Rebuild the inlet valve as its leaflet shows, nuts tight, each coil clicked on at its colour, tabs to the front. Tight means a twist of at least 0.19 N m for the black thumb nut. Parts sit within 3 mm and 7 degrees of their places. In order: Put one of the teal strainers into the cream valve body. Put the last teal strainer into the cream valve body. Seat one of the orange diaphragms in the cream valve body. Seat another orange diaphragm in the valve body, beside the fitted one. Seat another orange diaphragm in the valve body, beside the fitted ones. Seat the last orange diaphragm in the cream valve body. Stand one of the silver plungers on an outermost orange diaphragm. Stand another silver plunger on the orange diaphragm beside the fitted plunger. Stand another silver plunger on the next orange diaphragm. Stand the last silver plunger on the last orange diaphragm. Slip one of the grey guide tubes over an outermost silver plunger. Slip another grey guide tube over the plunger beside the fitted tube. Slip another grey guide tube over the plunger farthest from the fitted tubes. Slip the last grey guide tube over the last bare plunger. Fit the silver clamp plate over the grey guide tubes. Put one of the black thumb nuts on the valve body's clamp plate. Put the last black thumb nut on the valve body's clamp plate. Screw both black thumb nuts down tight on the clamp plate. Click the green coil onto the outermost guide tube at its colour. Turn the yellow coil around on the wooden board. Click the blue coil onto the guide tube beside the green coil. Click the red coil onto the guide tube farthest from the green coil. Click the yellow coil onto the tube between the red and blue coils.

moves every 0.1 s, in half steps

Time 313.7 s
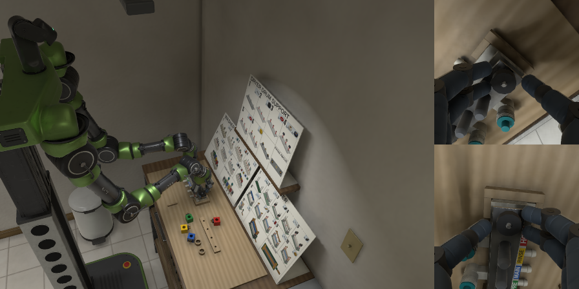C540 R490820532500600500417500445029t500477645i512523647m488523647e414764460 L472820576500600499552501585029t500523645i512478647m488477647e377765545

R498502498500502500500t500511500i500488500m500488500 L500500498t500491500i500509500m500509500
Rt500504499i500496499m500496499 L500500498500502500500t500495499i500505499m500505499
Rt500501500i500499500m500498500 Lt500499500m500501500
Rt500508497i500494498m500494498 Lt500493497i500506498m500506498
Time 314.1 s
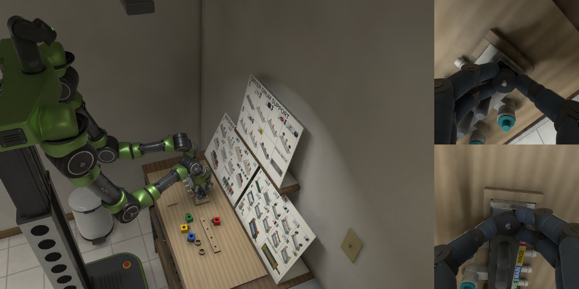C540 R490820532500600500416500446017t500483645i512517647m488516647e414764460 L472820576500600499553501585017t500517645i512484646m488482647e377765545

R498500500500502500500t500515494i500487496m500488496 L498500500500502500500t500486494i500511496m500512496
R498502500500514500500t500499500i500499500m500499500 L498500498500512500500t500482492i500515495m500515494
R498500500500526500500t500504499i500496499m500497499 L498500498500526500500
R496500498500534500500t500511496i500490496m500493497 L498500496500534500500i500511496
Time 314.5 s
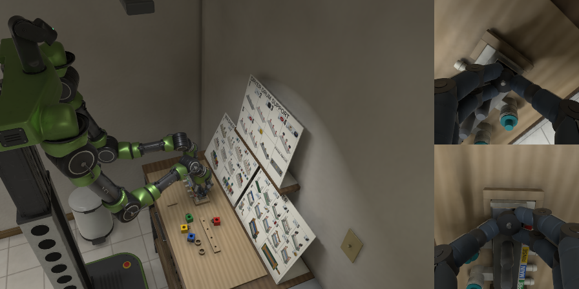C540 R490820532500600500411500454011t500485644i512516646m488512646e414764461 L472820576500600499561501579007t500512643i512488645m488487645e377765545

R496502498500536500500t500517493i500485495m500488495 L498502498500536500500m500511496
R498500498500526500500 L496500498500526500500
R498500498i500487495 L496500498
hold
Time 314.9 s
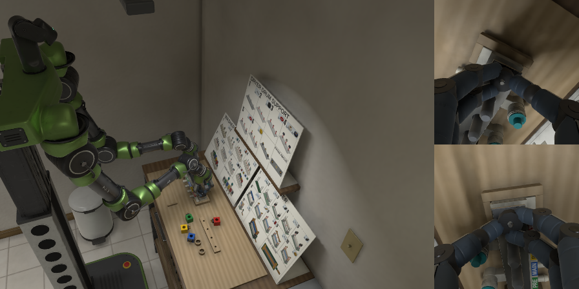C540 R490820532500600500406500466005t500489643i512517647m488504643e415763462 L472820576500600499571500570006t500509642i512487646m488486646e375765545

Ri500485494 Li500512495
Rm500498499 Lt500492498
R496502494 Lm500512495
Li500512495
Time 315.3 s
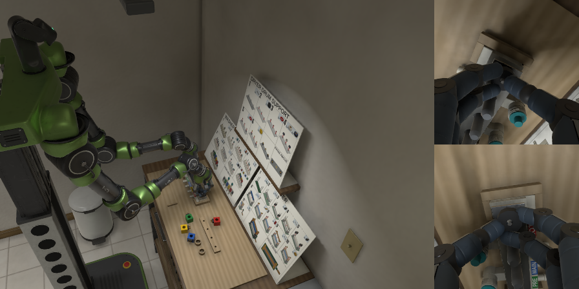C540 R490820532500600500406500467002t500489643i512517647m488500641e415763463 L472819576501600500571500570002t500506641i512487646m488487646e375766545

Rt500512495m500501501
L496508500500500502500
R496500494t500508497i500490497 L496506500t500495498i500507497m500507498
R498496494t500502499i500498499m500501500 L498504502t500498499i500501499m500501502
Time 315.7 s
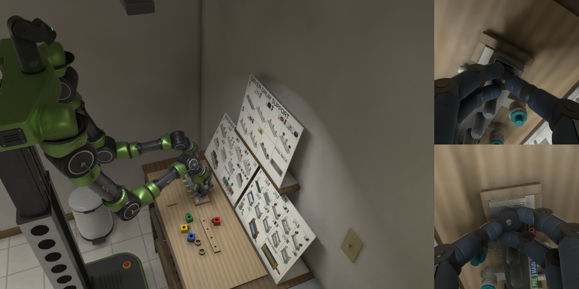C540 R490820532500600501406500467003t500488644i512517647m488499641e415763463 L472819575501600499571500570002t500507642i512489646m488488643e375766545

R498492494t500500499i500501500m500502500 L498498502t500500499i500498499m500498502
R498486494t500497500i500503500m500506501 L496494502t500503500i500495500m500495502
R498484494498496500500t500497500i500504500m500507501 L496490502500496502500t500504500i500494501m500494502
R498484494498484504500t500491500i500508499m500518503 L496490502498484504500t500512502i500489501m500488502
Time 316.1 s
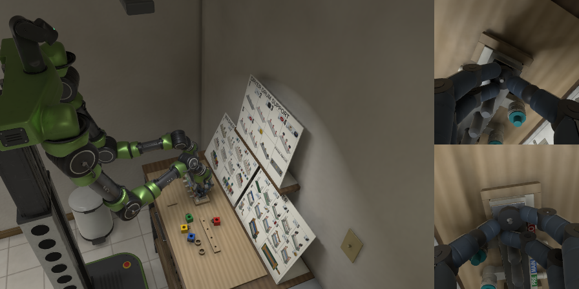C540 R490819532499600500406499466010t500484644i512522647m488501640e414763462 L472818576500600499571501571007t500509641i512485646m488485645e375766545

R498488492498474506500t500490501i500507499m500524505 L496492500496472506500t500516503i500488500m500486502
R498490492496466510500t500493501i500506499m500530506 L496496498494466506500t500518503i500487500m500486502
R500494494496468508500t500496501i500501500m500519504 L498498498492468506500t500509502i500495500m500495501
R502496500498478506500i500498500m500505502 L500500500494478504500t500502501i500500501m500501500
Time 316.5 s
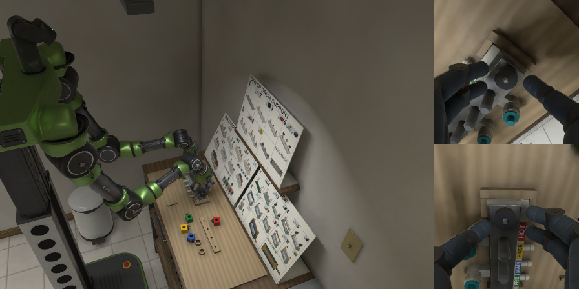C540 R489818531495600497414494449036t500475645i512528647m488528646e416763463 L472818576497600494556506583037t500527645i512473646m488472647e378764546

Ri500497500m500498501 Lm500503500
Rm500496500 Li500502500
hold
Ri500499500 L498496498
